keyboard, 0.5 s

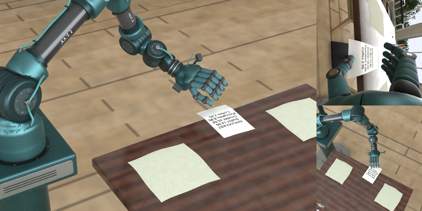R 198 928 1543, 82 46 -34, 26 -83 -50, 73, tips 0 -49 144, 35 43 147, 12 43 147, -12 43 147, -35 42 147. Camera 1730, 1 53 85, 100 -1 0

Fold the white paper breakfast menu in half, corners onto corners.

> a7 f16 w13 x3
